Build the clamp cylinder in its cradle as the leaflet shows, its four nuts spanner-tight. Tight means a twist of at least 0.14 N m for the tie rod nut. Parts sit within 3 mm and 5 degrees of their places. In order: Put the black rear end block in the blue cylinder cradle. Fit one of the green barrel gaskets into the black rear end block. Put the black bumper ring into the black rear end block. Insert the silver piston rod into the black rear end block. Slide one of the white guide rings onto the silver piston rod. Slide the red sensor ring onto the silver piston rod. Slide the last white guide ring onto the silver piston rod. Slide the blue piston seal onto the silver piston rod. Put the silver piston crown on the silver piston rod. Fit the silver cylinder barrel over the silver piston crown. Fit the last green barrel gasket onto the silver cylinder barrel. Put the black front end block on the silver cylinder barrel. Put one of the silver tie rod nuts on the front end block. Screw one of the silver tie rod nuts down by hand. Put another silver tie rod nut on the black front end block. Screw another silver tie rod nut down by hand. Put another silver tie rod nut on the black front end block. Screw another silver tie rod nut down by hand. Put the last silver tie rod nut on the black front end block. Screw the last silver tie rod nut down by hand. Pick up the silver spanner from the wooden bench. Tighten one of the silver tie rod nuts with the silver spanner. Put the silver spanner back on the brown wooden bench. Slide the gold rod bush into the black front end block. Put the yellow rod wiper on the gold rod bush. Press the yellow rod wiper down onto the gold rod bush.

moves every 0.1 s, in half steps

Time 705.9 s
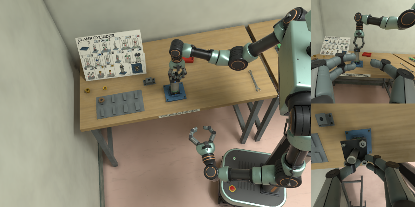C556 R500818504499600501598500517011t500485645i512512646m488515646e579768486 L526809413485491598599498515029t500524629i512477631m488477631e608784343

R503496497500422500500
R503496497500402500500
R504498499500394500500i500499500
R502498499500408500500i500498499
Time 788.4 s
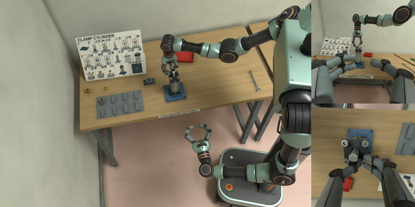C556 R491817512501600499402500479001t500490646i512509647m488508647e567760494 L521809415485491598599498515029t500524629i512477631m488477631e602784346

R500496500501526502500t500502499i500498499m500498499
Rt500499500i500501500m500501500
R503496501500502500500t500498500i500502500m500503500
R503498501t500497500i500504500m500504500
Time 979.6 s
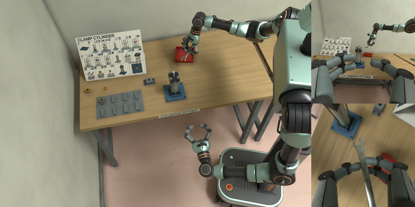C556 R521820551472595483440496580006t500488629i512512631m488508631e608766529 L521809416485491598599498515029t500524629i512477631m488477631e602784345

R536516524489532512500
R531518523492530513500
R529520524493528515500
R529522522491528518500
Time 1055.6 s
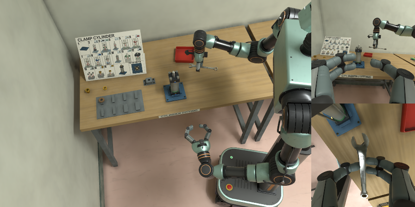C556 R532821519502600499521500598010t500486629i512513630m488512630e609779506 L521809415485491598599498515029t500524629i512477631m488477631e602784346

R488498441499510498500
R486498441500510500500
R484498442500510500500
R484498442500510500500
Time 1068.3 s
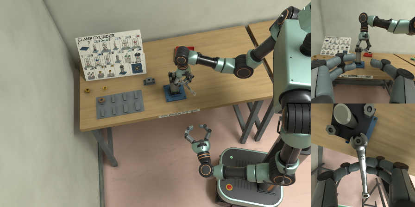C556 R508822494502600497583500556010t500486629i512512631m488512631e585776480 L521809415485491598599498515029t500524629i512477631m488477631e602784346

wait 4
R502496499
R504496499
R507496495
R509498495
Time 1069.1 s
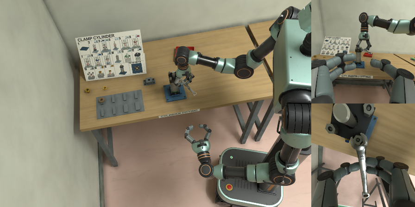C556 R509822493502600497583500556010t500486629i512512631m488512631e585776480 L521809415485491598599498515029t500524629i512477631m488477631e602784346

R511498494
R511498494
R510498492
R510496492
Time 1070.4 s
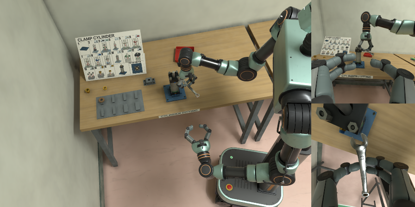C556 R513822490502600496582500558010t500486629i512512631m488512631e589778477 L521809415485491598599498515029t500524629i512477631m488477631e602784346

R520498502500482500500
R521498512500474500500
R522496520500470500500
R521498522500468500500i500495496m500494496
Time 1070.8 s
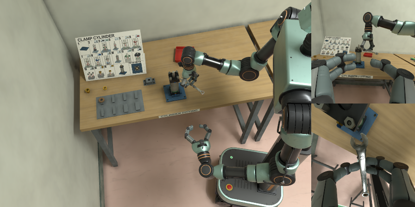C556 R517822493503600497569500572010t500486629i512512631m488512631e592779478 L521809415485491598599498515029t500524629i512477631m488477631e602784346

R519498523500466500500
R521498524500466500500
R522498526500464500500
R516498528500464500500
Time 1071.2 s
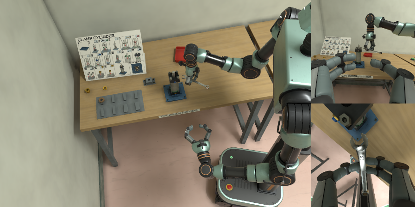C556 R520822498504600498548500588010t500486629i512512630m488512630e595780482 L521809415485491598599498515029t500524629i512477631m488477631e602784346

R510496528500466500500
R505496532500466500500
R503496533500466500500
R502496535500464500500
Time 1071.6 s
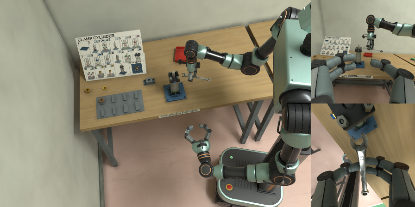C556 R521822504504600499525500597010t500486629i512512630m488512630e596780488 L521809415485491598599498515029t500524629i512477631m488477631e602784346

R502496535500466500500
R502496535500466500500
R500496536500466500500i500496498m500495497
R500498536498466501500
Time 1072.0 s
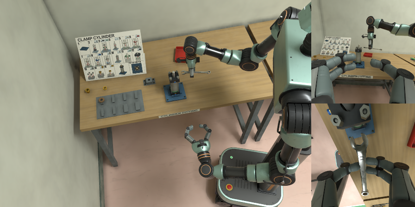C556 R521821511505600499499501600010t500486629i512512630m488512630e595779494 L521809415485491598599498515029t500524629i512477631m488477631e602784346

R500498536500466500500
R497498533500466500500
R492498532501464502500
R490500531500464500500
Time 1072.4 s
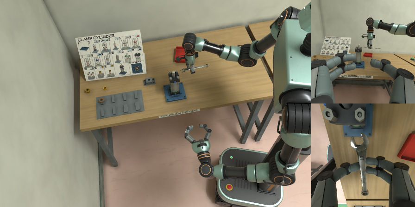C556 R520822518504600500474501597010t500486629i512512630m488512630e595777499 L521809415485491598599498515029t500524629i512477631m488477631e602784346

R486500528500464500500
R482498527500466500500
R483496529501466502500
R483496529501466502500
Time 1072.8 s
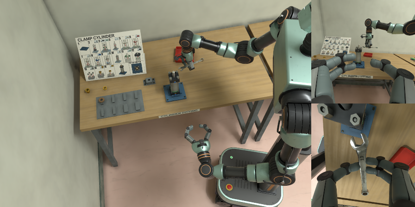C556 R516822524504600501451501587010t500486629i512512630m488512630e591775503 L521809415485491598599498515029t500524629i512477631m488477631e602784346

R485500529500464500500
R482500527500466500500
R481498526501468502500
R484498516501472502500
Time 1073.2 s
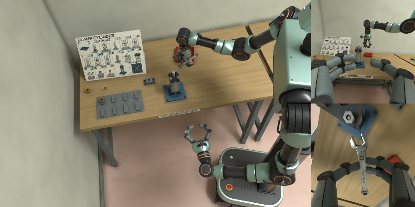C556 R512822530503600502431501572010t500486629i512512630m488512630e587771505 L521809415485491598599498515029t500524629i512477631m488477631e602784346

R485496505502476499500
R489496493502484499500
R490496489501490502500
hold
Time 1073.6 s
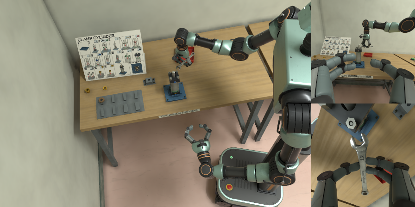C556 R510822529503600503423500564010t500486629i512512630m488512630e584770505 L521809415485491598599498515029t500524629i512477631m488477631e602784346

hold
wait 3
R501496497
R501496496
R501496496i500496499
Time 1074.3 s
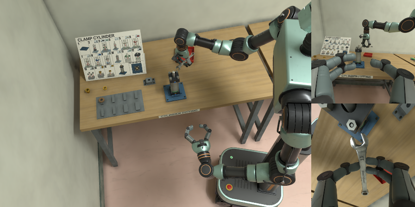C556 R510822529503600503423500564010t500486629i512512630m488512630e584770504 L521809415485491598599498515029t500524629i512477631m488477631e602784346

R502498493
R502498493
R501498491499500498500
hold
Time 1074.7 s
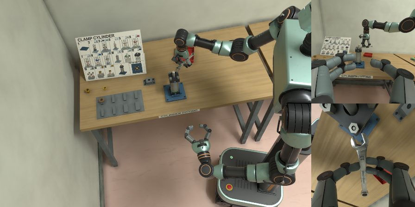C556 R509822527503600503423501564010t500486629i512513630m488512630e584770503 L521809415485491598599498515029t500524629i512477631m488477631e602784346

R499498496
hold
hold
hold
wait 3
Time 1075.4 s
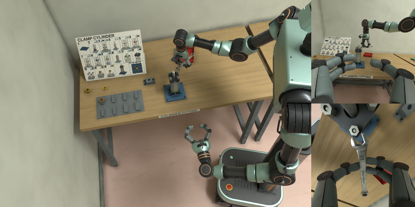C556 R509822527504600503423501564010t500486629i512513630m488512630e583770503 L521809415485491598599498515029t500524629i512477631m488477631e602784346

hold
R502496499
R502496499500498500500
R501496497502496499500
R501498497502496499500
R501498496503496501500
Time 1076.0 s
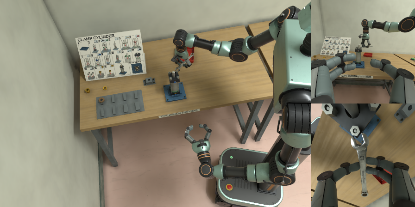C556 R509822527504600503422501563010t500486629i512513631m488512630e583770503 L521809415485491598599498515029t500524629i512477631m488477631e602784346

R501496496
R501496497500496500500
hold
hold
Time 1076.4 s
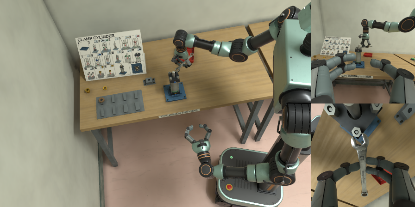C556 R509822527503600504421500561010t500486629i512513631m488512630e583770502 L521809415485491598599498515029t500524629i512477631m488477631e602784346

R502498499
hold
hold
hold
hold
hold
R501496497
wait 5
R501498497
R501498496
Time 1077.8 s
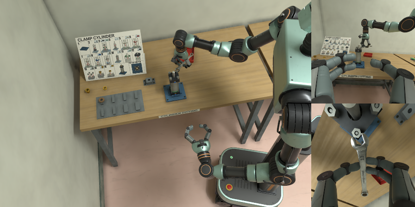C556 R508822526504600504421501561010t500486629i512513631m488512630e583770502 L521809415485491598599498515029t500524629i512477631m488477631e602784346

R500498494
R499498492
R499498492
R499496492
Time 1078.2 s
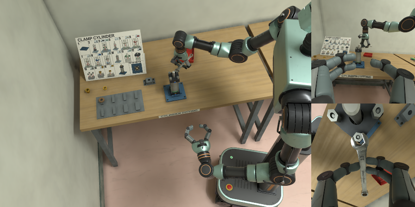C556 R508822525504600504421500561010t500486629i512513631m488512630e582770501 L521809415485491598599498515029t500524629i512477631m488477631e602784346

R501496491
R500496494
R502498495
R502498495
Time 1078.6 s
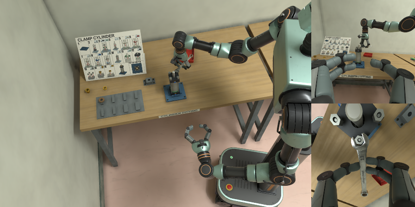C556 R508822524503600504421500561010t500486629i512513631m488512630e582770500 L521809415485491598599498515029t500524629i512477631m488477631e602784346

hold
hold
hold
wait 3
R503496497502502499500
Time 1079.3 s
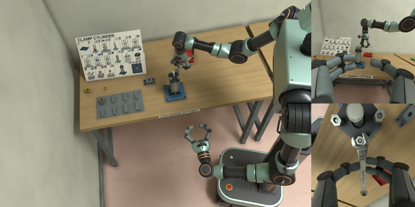C556 R508822523504600504421500561010t500486629i512513631m488512630e582771500 L521809415485491598599498515029t500524629i512477631m488477631e602784346

R505496496502506499500
R507496495500512500500
R509498495500516500500
R508498493500518500500
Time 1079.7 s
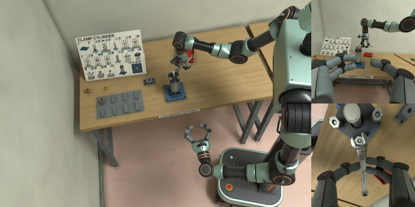C556 R508822523504600504425500566010t500486629i512513631m488512630e582771500 L521809416485491598599498515029t500524629i512477631m488477631e602784346

R510496492500520500500
R510496492500520500500
R508496493500518500500
R506496494500514500500
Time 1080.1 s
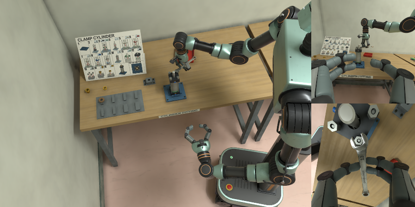C556 R509822522505600503434500575010t500486629i512513631m488513630e583772499 L521809416485491598599498515029t500524629i512477631m488477631e602784346

R507496495500510500500
R505498496
R503498497500502500500
hold
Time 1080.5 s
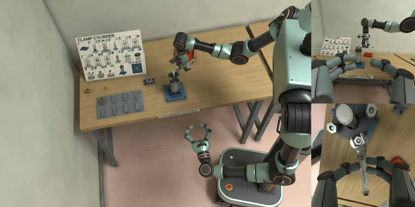C556 R509822522505600503439501579010t500486629i512513631m488513630e583772499 L521809416485491598599498515029t500524629i512477631m488477631e602784346

hold
R504496499
hold
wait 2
R504496499500498500500
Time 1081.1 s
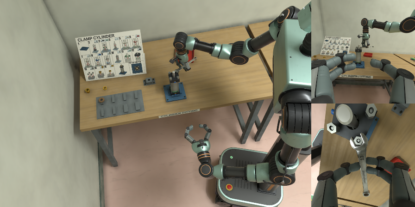C556 R509822522505600503439501579010t500486629i512513631m488513630e583772499 L521809415485491598599498515029t500524629i512477631m488477631e602784346

R502496499500496500500
R500498500501494502500
R500498500501490502500
R500498500500490500500
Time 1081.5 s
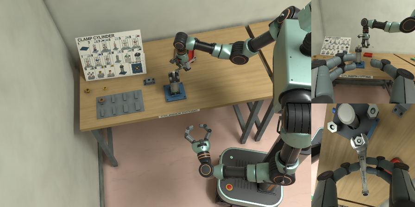C556 R509822522504600503435500576010t500486629i512513631m488513630e583772499 L521809415485491598599498515029t500524629i512477631m488477631e602784346

R498496501500490500500i500495497
R498498501500492500500
R500498500500494500500
hold
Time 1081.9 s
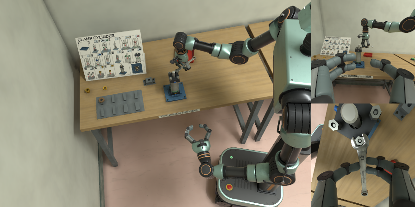C556 R509822522505600503431501573010t500486629i512513630m488512630e583771499 L521809415485491598599498515029t500524629i512477631m488477631e602784346

hold
hold
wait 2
R502496499
hold
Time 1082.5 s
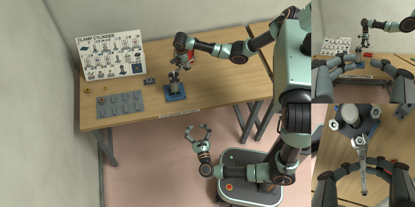C556 R509822522505600503431501572010t500486629i512513630m488512630e583771499 L521809415485491598599498515029t500524629i512477631m488477631e602784346

R503494503
R506496506
R510496509
R510496509
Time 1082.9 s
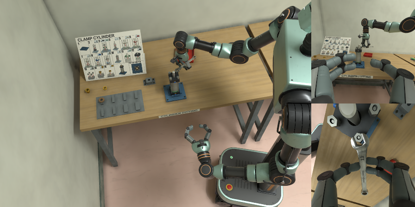C556 R509821523505600503431501572010t500486629i512513630m488512630e583771500 L521809415485491598599498515029t500524629i512477631m488477631e602784346

R508494510
R510496509
R509498507
R506500504
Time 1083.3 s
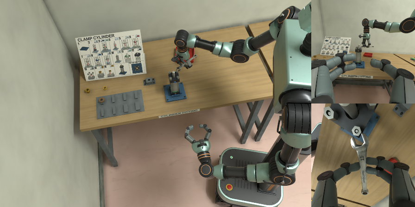C556 R511821525504600503431501572010t500486629i512513630m488512630e585771502 L521809415485491598599498515029t500524629i512477631m488477631e602784346

R505498502
hold
hold
hold
R506498506
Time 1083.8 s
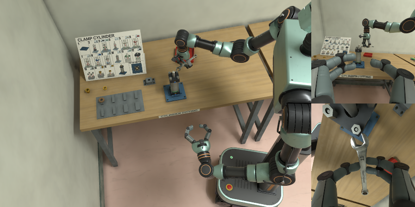C556 R511821526505600503431501572010t500486629i512513630m488512630e585772502 L521809415485491598599498515029t500524629i512477631m488477631e602784346

R513498514
R523498524501498502500
R535500528500494500500
R550504521500490500500
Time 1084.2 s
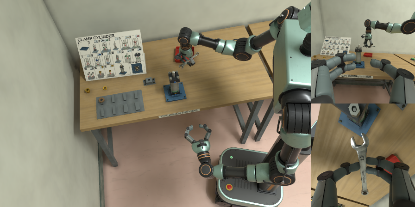C556 R517822531504600504429500570010t500486629i512513630m488512630e589772506 L521809415485491598599498515029t500524629i512477631m488477631e602784346

R562510508500484500500
R570512499498480501500
R572510494498478501500
R572512494498478501500
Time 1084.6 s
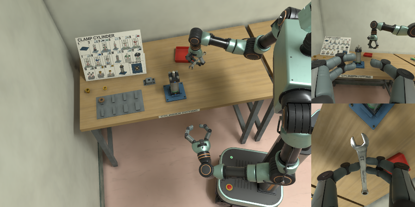C556 R531824530503600504419500559010t500486629i512513630m488512630e604777510 L521809415485491598599498515029t500524629i512477631m488477631e602784346

R574512493498478501500
R575512495498478501500
R575510495500478500500
R575512497500478500500
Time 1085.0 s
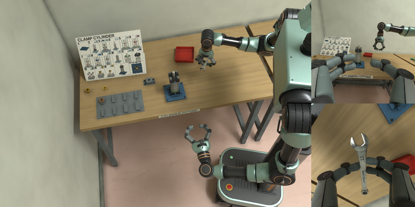C556 R546827529502600504411500545010t500486629i512513630m488512630e621777514 L521809416485491598599498515029t500524629i512477631m488477631e602784346

R573512496498480501500
R575514495498480501500
R575512495498480501500
R571512492498480501500
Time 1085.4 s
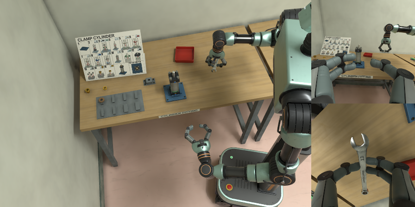C556 R560830529501600503406500533010t500486629i512513630m488512630e639772521 L521809415485491598599498515029t500524629i512477631m488477631e602784346

R571514490500480500500
R568514489500482500500
R569514486497482499500
R567516485497484499500
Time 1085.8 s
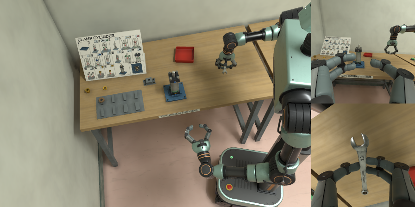C556 R575833527500600503402500520010t500486629i512513630m488512630e652762527 L521809416485491598599498515029t500524629i512477631m488477631e602784346

R567518487500486500500
R571520486500486500500
R572520483500484500500
R571518484500484500500
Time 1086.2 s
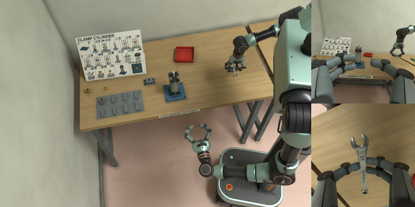C556 R591838523500600503400500507010t500486629i512513630m488512630e662752531 L521809416485491598599498515029t500524629i512477631m488477631e602784346

R569516486500486500500
R567516487500486500500
R572518488500486500500
R569518486500486500500
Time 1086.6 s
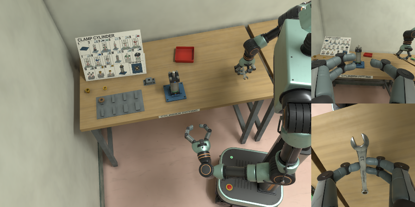C556 R606842521500600503400500497010t500486629i512513630m488512630e669742533 L521809416485491598599498515029t500524629i512477631m488477631e602784346

R566520488500486500500
R558518490500486500500
R548514492500490500500
R536508494500492500500
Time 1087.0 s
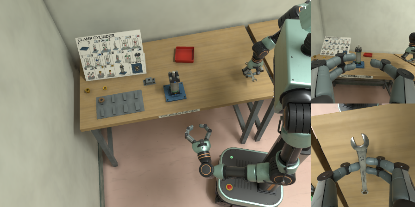C556 R617846519499600502401500488010t500486629i512513630m488512630e674736532 L521809416485491598599498515029t500524629i512477631m488477631e602784346

R526504495
R514500497
hold
hold
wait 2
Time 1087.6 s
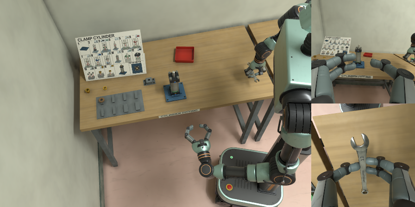C556 R619847519499600502401500487010t500486629i512513630m488512630e675735532 L521809416485491598599498515029t500524629i512477631m488477631e602784346

hold
R499500498
hold
hold
hold
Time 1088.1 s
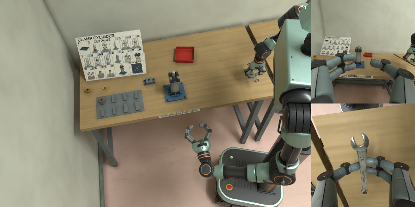C556 R619847518499600502401500487010t500486629i512513630m488512630e675735532 L521809416485491598599498515029t500524629i512477631m488477631e602784346

R501502497500498500500
R503506497
R507512495
R508516493502500499500
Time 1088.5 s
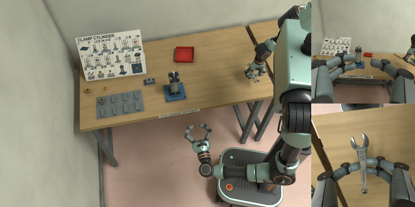C556 R620848518500600502401500486010t500486629i512513630m488512630e677737529 L521809416485491598599498515029t500524629i512477631m488477631e602784346

R511522490502498499500
R513526489502498499500
R515530488502498499500
R514534491503498501500
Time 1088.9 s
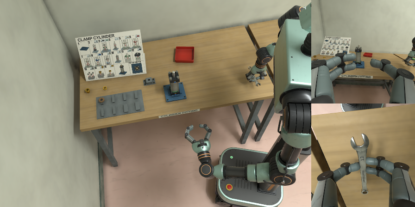C556 R623855516500600504401501485010t500486629i512513630m488512630e681744520 L521809415485491598599498515029t500524629i512477631m488477631e602784346

R510534492503498501500
R507532495
R503528497
R502522499
